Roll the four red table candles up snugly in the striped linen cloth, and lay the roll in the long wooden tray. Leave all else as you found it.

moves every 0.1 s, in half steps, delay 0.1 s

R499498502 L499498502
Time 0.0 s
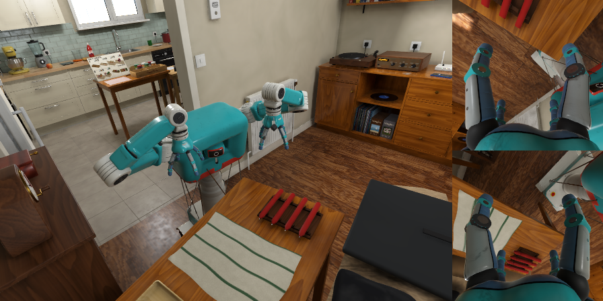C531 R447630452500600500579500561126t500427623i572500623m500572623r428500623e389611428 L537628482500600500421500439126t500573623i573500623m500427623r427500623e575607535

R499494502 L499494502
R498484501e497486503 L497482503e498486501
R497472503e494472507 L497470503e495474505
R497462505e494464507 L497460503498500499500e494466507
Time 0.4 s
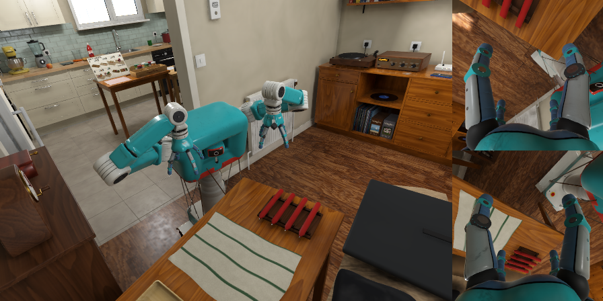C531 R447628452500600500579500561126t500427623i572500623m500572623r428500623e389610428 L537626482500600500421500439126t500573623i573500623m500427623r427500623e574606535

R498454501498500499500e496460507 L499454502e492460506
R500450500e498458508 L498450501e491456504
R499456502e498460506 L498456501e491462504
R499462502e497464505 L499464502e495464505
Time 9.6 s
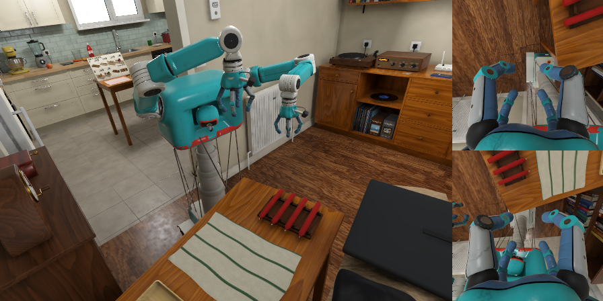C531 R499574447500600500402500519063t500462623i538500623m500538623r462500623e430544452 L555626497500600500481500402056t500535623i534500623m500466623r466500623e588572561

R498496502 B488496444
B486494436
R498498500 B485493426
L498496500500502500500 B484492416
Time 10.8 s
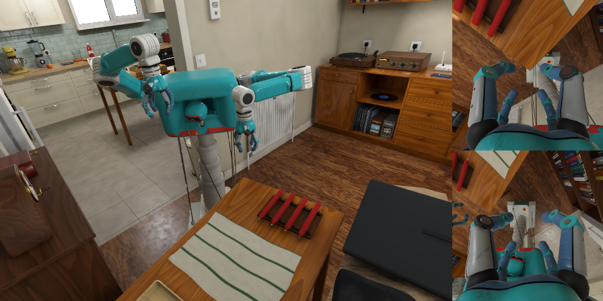C531 R434574459500600501426500567063t500462623i538500623m500538623r462500623e375544501 L508626473500600500433500426056t500535623i534500623m500466623r466500623e567572508

B484472396
B485470400
B485468403
B486466408
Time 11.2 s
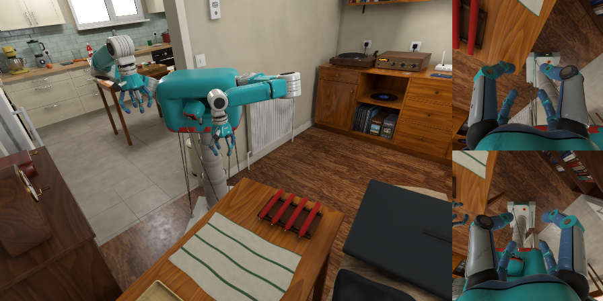C531 R407574474500600500445500584063t500462623i538500623m500538623r462500623e362544526 L482626468500600500416500445056t500535623i534500623m500466623r466500623e551572489

B487463413
B488461419
B489460424
B490458433
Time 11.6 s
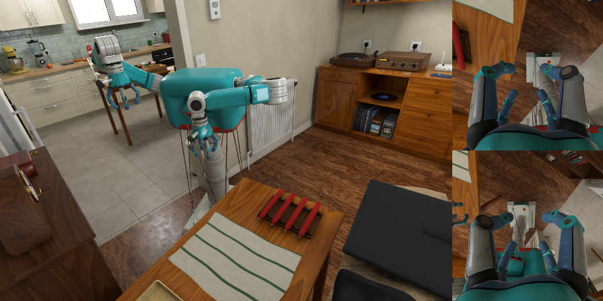C531 R392574486500600500460500591063t500462623i538500623m500538623r462500623e356544547 L465626469500600500409500460056t500535623i534500623m500466623r466500623e535572477

L502496501 B491456444
B492454454
B494452467
R503496500 L502498501 B496451478
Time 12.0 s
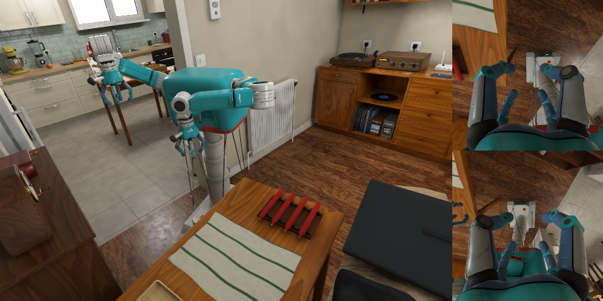C531 R381574498500600500472500596063t500462623i538500623m500538623r462500623e354544561 L452626470500600500404500472056t500535623i534500623m500466623r466500623e523572469

hold
L503498499500498500500
R507496500
hold
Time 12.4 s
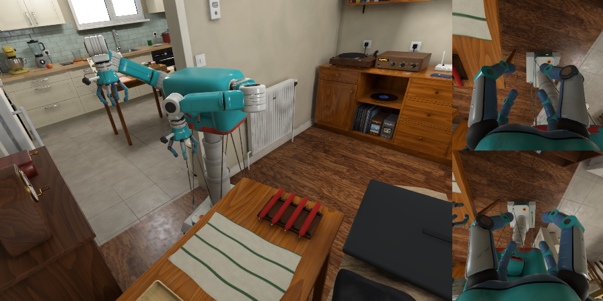C531 R375574501501600500479500598063t500462623i538500623m500538623r462500623e353544565 L444626470501600500402501478056t500535623i534500623m500466623r466500623e517572466

hold
hold
hold
hold
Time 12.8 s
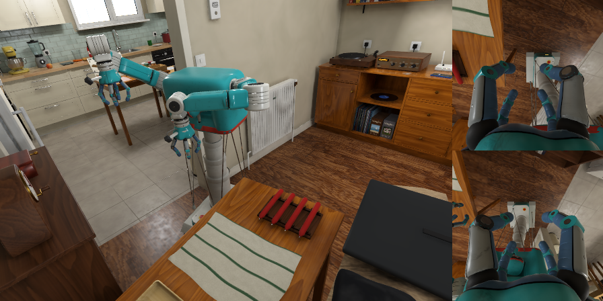C531 R378574500500600500476500597063t500462623i538500623m500538623r462500623e354544564 L447626470500600500403500476056t500535623i534500623m500466623r466500623e519572467

R501496506
B500500500
E510502
E535507
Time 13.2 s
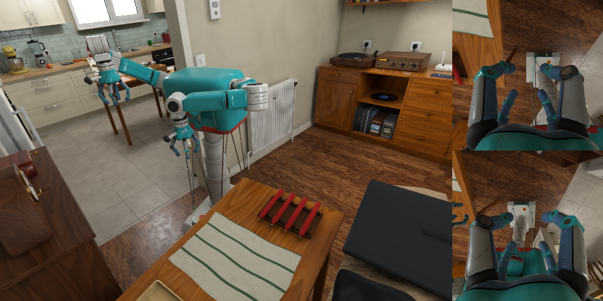C531 R378574500500600500476500597063t500462623i538500623m500538623r462500623e354544563 L447626470500600500403500475056t500535623i534500623m500466623r466500623e519572466

R498498506 L495498504 E567514
L500494507 E595519
R504496501 E607521
R503498494 L503498497 E600520
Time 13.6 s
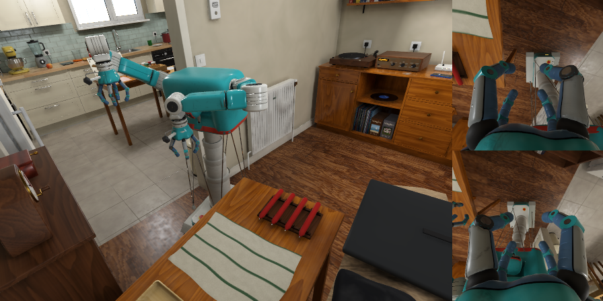C531 R377574501500600500477500597063t500462623i538500623m500538623r462500623e353544565 L446626470500600500403500476056t500535623i534500623m500466623r466500623e518572466

R500498500 E573515
L502496503
R502496504
hold
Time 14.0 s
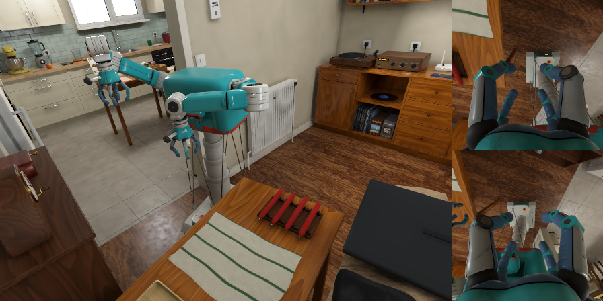C531 R377574500500600500477500597063t500462623i538500623m500538623r462500623e354544565 L446626470500600500403500476056t500535623i534500623m500466623r466500623e518572466

hold
hold
hold
hold
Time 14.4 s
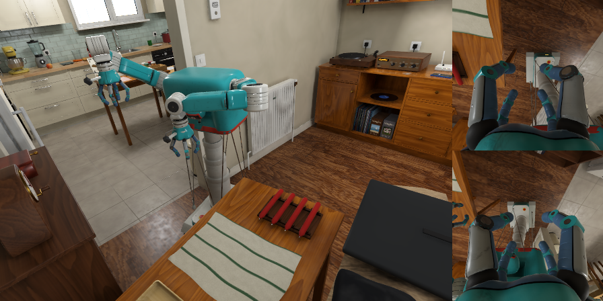C531 R377574500500600500477500597063t500462623i538500623m500538623r462500623e354544565 L446626470500600500403500476056t500535623i534500623m500466623r466500623e518572466

R503496501 B503499500
L503498501 B510499501
R500498500 B521499502
B532499506
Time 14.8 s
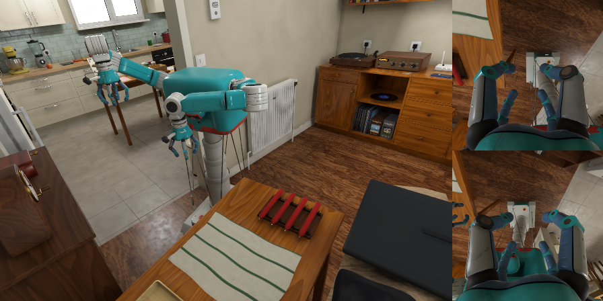C531 R376574499500600500478500598063t500462623i538500623m500538623r462500623e353544564 L444626469500600500403500477056t500535623i534500623m500466623r466500623e516572464

B541500510
L499498498 B549500511
B556501511
B561501511
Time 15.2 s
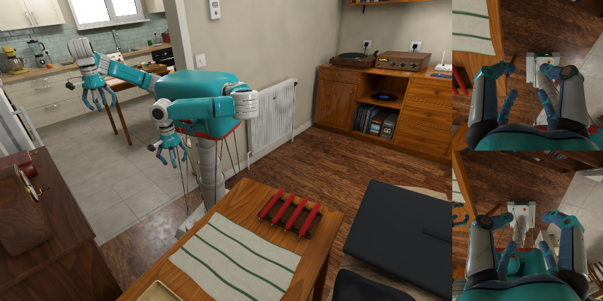C531 R366574485500600500479500598063t500462623i538500623m500538623r462500623e343544550 L434626454500600500402500478056t500535623i534500623m500466623r466500623e506572448

B564502511
B565502511
B564503508
B560503506
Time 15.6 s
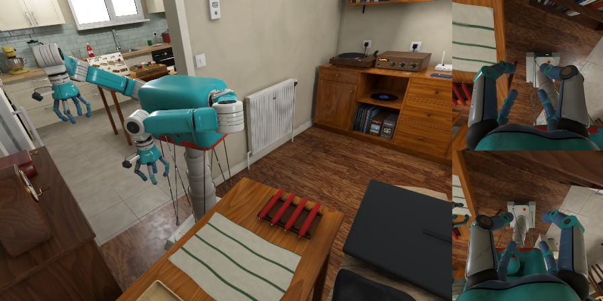C531 R351574461500600500478500598063t500462623i538500623m500538623r462500623e328544525 L420626430500600500403500477056t500535623i534500623m500466623r466500623e492572426

B555503503
B548503500
B538503498
B528503495
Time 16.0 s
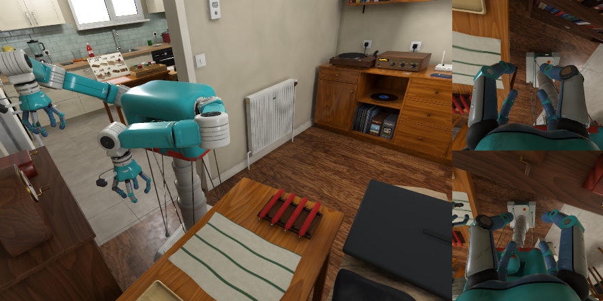C531 R340574439501600500476500597063t500462623i538500623m500538623r462500623e316544503 L409626409500600500403500475056t500535623i534500623m500466623r466500623e482572406

B517503493
B507503494
B503503502
B503503515
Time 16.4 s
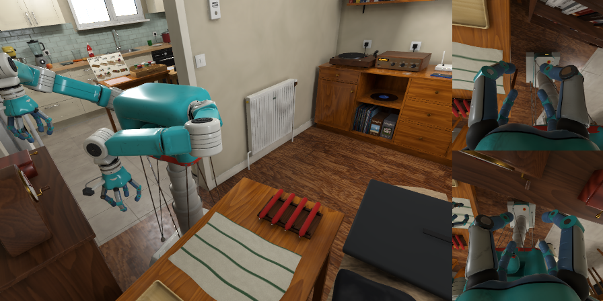C531 R336574432501600501476500597063t500462623i538500623m500538623r462500623e312544497 L405626402500600500403500476056t500535623i534500623m500466623r466500623e477572399

B506503528
R501500497 B508504539
L503498497 B510505544
R502496499 B512507549
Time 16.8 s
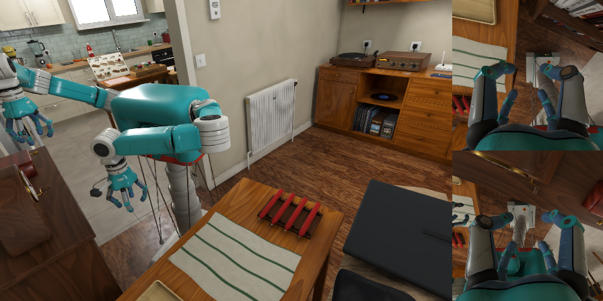C531 R341574424500600500469500595063t500462623i538500623m500538623r462500623e312544486 L412626400500600500405500468056t500535623i534500623m500466623r466500623e484572402

L502496501 B515509553
B517512555
B519514555
B521517554
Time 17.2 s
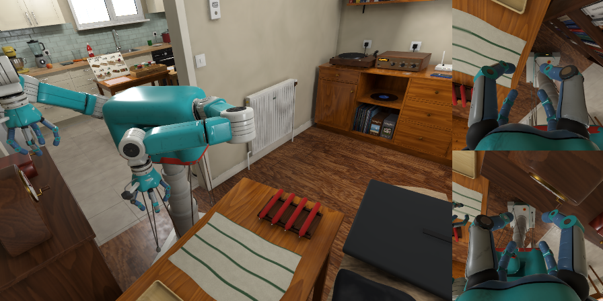C531 R358574405500600500450500587063t500462623i538500623m500538623r462500623e317544460 L433626396500600500414500449056t500535623i534500623m500466623r466500623e503572414

B523519555
B522521556
B522523556
B521526552
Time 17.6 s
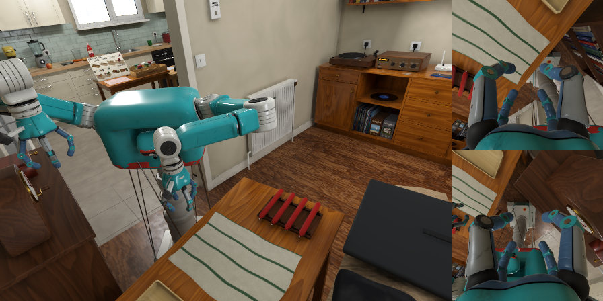C531 R381574387500600501431500573063t500462623i538500623m500538623r462500623e328544431 L456626395500600500428500431056t500535623i534500623m500466623r466500623e520572428

B520529549
B519531545
B516533538
B514535530
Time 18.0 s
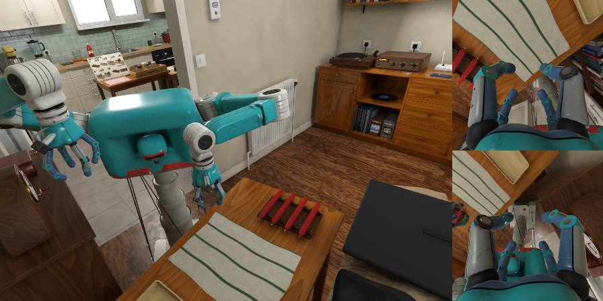C531 R405574374500600501417500556063t500462623i538500623m500538623r462500623e344544405 L476626398500600500444500417056t500535623i534500623m500466623r466500623e532572444

L499496502 B512538521
B509539513
B506541504
B503542494
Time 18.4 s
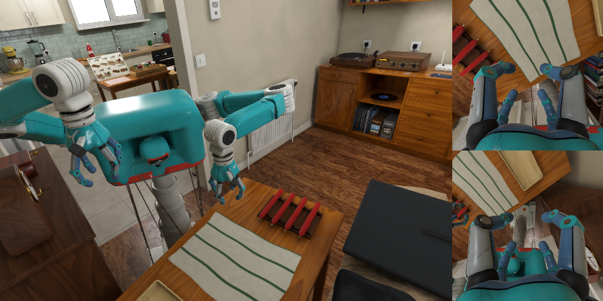C531 R420574368500600501411500545063t500462623i538500623m500538623r462500623e357544390 L488626401500600500455500411056t500535623i534500623m500466623r466500623e538572455

hold
R495496504 L496496502
hold
hold
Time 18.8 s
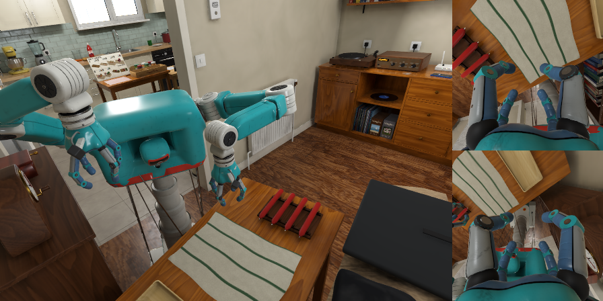C531 R420574366500600501411500546063t500462623i538500623m500538623r462500623e356544390 L488626399500600500455500411056t500535623i534500623m500466623r466500623e538572451

hold
hold
hold
hold
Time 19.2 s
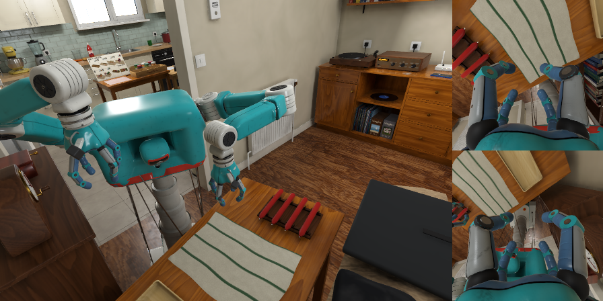C531 R421574366500600501411500546063t500462623i538500623m500538623r462500623e356544390 L488626399500600500455500411056t500535623i534500623m500466623r466500623e538572452

hold
hold
B500500501
B502500508
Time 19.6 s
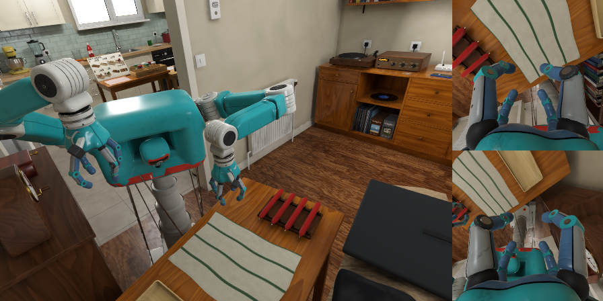C531 R421574366500600500411500545063t500462623i538500623m500538623r462500623e357544390 L489626400500600500455500410056t500535623i534500623m500466623r466500623e538572452

B504500526
R504498502 L503498504 B506501537
L503498502 B509503540
B512504549
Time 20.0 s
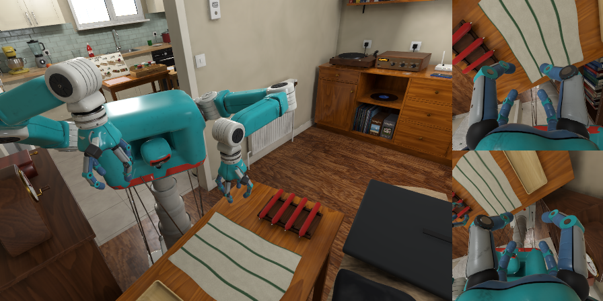C531 R430574365500600500408500538063t500462623i538500623m500538623r462500623e364544383 L495626403500600500462500407056t500535623i534500623m500466623r466500623e540572459

B514506556
B515508558
R503496503 B516511556
L499496501 B516514548
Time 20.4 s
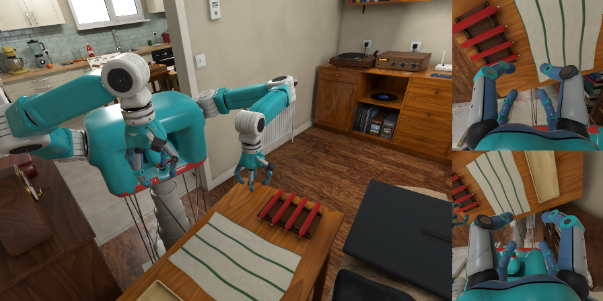C531 R456574365500600501402500518063t500462623i538500623m500538623r462500623e388544369 L512626416500600500483500402056t500535623i534500623m500466623r466500623e544572481

B515516542
B512519535
B509521524
R494496502 L498496501 B507523511
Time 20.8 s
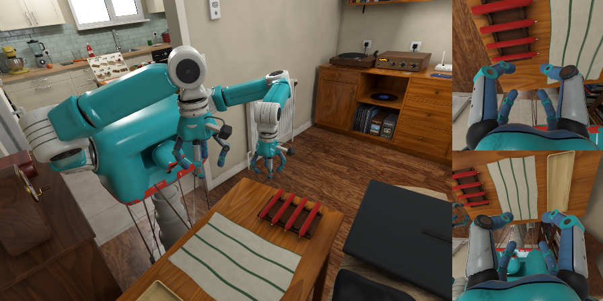C531 R481574369500600501400500498063t500462623i538500623m500538623r462500623e413544360 L525626430500600500502500400056t500535623i534500623m500466623r466500623e544572500

B504524499
hold
hold
hold
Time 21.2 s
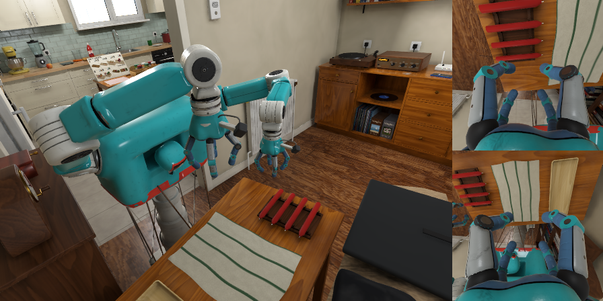C531 R484574368500600501400500497063t500462623i538500623m500538623r462500623e416544358 L527626430500600500504500400056t500535623i534500623m500466623r466500623e545572501

hold
hold
hold
hold
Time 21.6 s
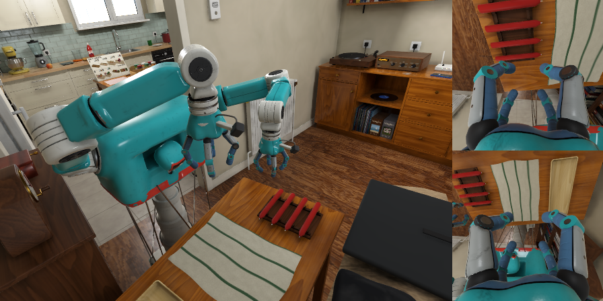C531 R484574369500600501400500496063t500462623i538500623m500538623r462500623e416544358 L527626431500600500504500400056t500535623i534500623m500466623r466500623e544572501

hold
hold
hold
R476530499 L531520490500498500500 B500500500
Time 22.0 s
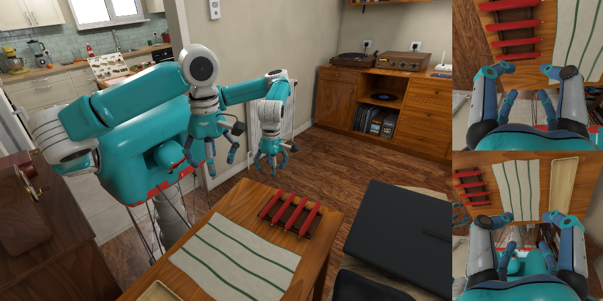C531 R484574370500600500400500496063t500462623i538500623m500538623r462500623e416544358 L527626432500600500505500400056t500535623i534500623m500466623r466500623e544572502

R453564497500498500500 L560544479500494500500
R443578496500496500500 L569552478500492500500
R445576492 L570552476499494498500
R445578492 L574550475499494498500
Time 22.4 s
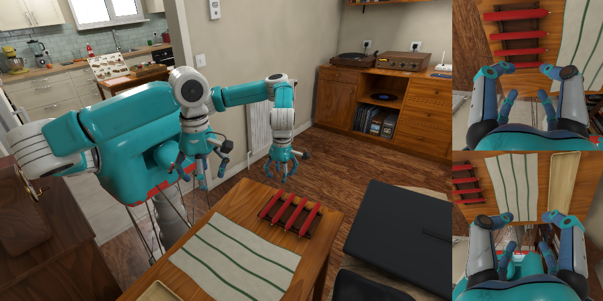C531 R478583370500600500400500494063t500462623i538500623m500538623r462500623e408548350 L535632429500600500508500400056t500535623i534500623m500466623r466500623e544577500

R446574493500498500500 L572548476500494500500
R446576496 L568550477499494498500
R447578498500498500500 L563556480499494498500
R447578498500496500500e455524476 L550560485499494498500
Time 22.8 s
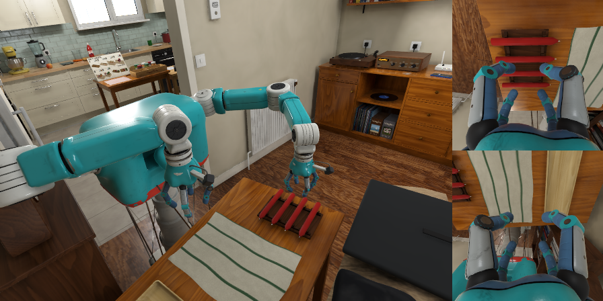C531 R465603367500600500400500493063t500462623i538500623m500538623r462500623e397555341 L554646422500600500513500401056t500535623i534500623m500466623r466500623e544585494

R444576497e456528478 L537566491499496498500
R446576496500498500500e458532479 L523574495
R450576496500498500500 L513576499499498498500
R449576494500496500500 L504548500
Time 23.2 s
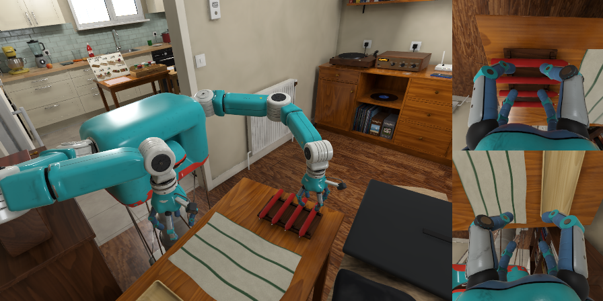C531 R454619366500600500400500491063t500462623i538500623m500538623r462500623e387561336 L562659420500600500516500401056t500535623i534500623m500466623r466500623e543594488

R445576495 L498514501
R445574495500498500500
R450568496500498500500 L499496503500500500500
R471542499
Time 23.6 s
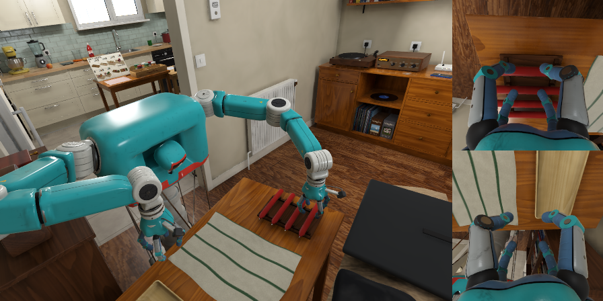C531 R443636365500600500401500489063t500462623i538500623m500538623r462500623e379569332 L563668419500600500517500401056t500535623i534500623m500466623r466500623e542597487

hold
R498496501
hold
hold
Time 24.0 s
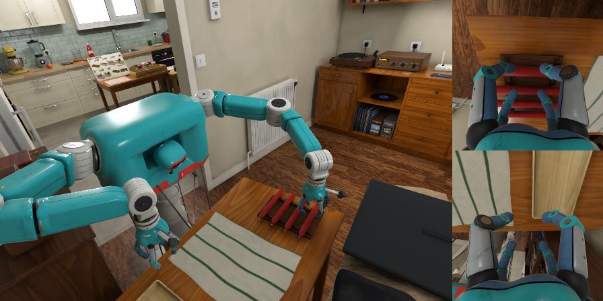C531 R438644365500600500401500488063t500462623i538500623m500538623r462500623e376572332 L563668419500600500517500401056t500535623i534500623m500466623r466500623e542597487

hold
L498522504500504500500
L497548507498506501500
L496552505
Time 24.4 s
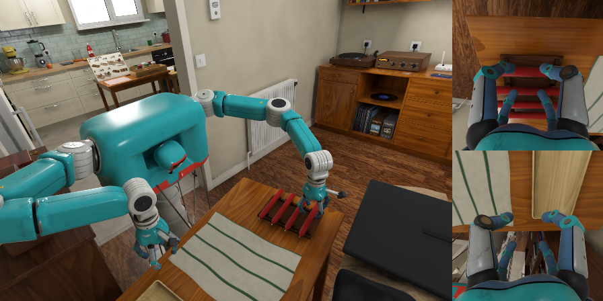C531 R438644364500600500401500488063t500462623i538500623m500538623r462500623e376572332 L563670420500600500516500401056t500535623i534500623m500466623r466500623e542598487

L497540502500502500500
L497520502
L498504501
hold
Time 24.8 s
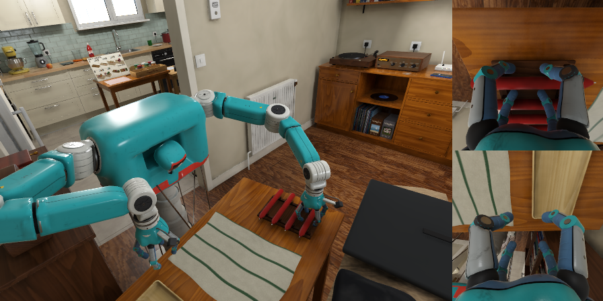C531 R438644364500600500401500488063t500462623i538500623m500538623r462500623e376572332 L563679420500600500514500401056t500535623i534500623m500466623r466500623e541603486

Lt500496500i496500500m500504500r504500500
Lt500488500i488500500m500512500r512500500
Lt500488500i488500500m500512500r512500500
Lt500494500i494500500m500506500r506500500
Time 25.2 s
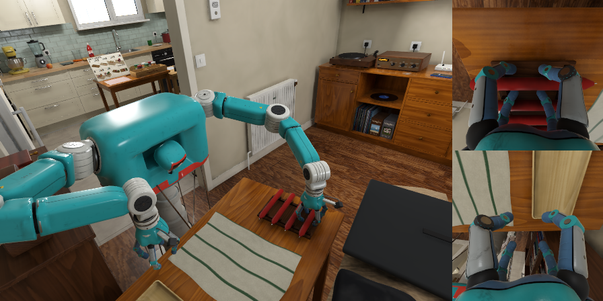C531 R438644364500600500401500488063t500462623i538500623m500538623r462500623e376572332 L563680420500600500514500401047t500530623i531500623m500469623r469500623e541604486

Lt500495498i492500497m500508497r508500497
Lt500490496i486500494m500514494r514500494
Lt500486494i480500491m500520491r520500491
Lm500517493
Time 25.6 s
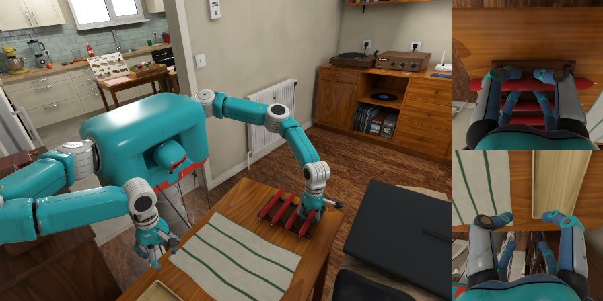C531 R438644364500600500401500488063t500462623i538500623m500538623r462500623e376572332 L563680420500600500514500401031t500522622i522500622m500478622r478500622e541604486

Li485500493r516500493
R498498501
L500494500
L500482500
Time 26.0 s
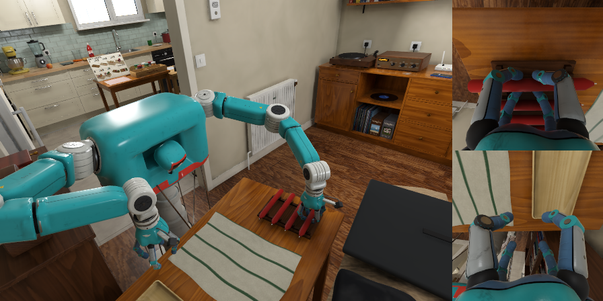C531 R438644364500600500401500488063t500462623i538500623m500538623r462500623e376572332 L563679420500600500514500401025t500519622i519500621m500481622r480500621e541603486

L500468500
L500452500
L497442499
L498458501
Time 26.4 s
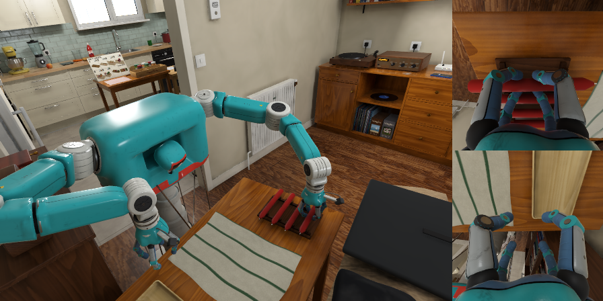C531 R438644364500600500401500488063t500462623i538500623m500538623r462500623e376572332 L563674420500600500514500401025t500519622i519500621m500481622r480500622e542600487

hold
hold
hold
L459498481
